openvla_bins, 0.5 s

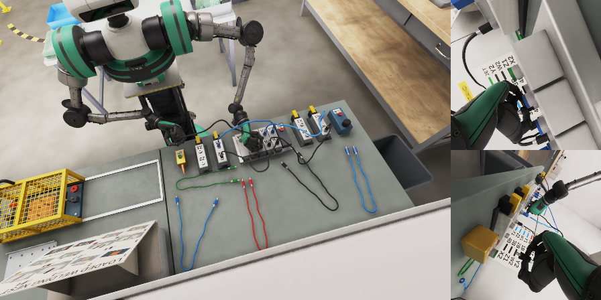R -223 -20 1008, 26 91 -31, 96 -27 3, 1, tips 18 34 106, 19 57 107, 7 45 63, -10 43 56, -22 42 51. L 176 -18 1021, 89 46 1, 42 -84 35, 2, tips 17 -35 106, 19 -58 109, 7 -45 63, -11 -43 56, -22 -42 50. Base. Camera 992, -9 -45 -89

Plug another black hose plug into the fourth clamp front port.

128 128 128 128 128 128 0 128 128 128 128 128 128 128 128 128 128 128 128 128 128 128 128 128 128 128 128 128 0 128 128 128 128 128 128 128 128 128 128 128 128 128 128 128 128 128 128
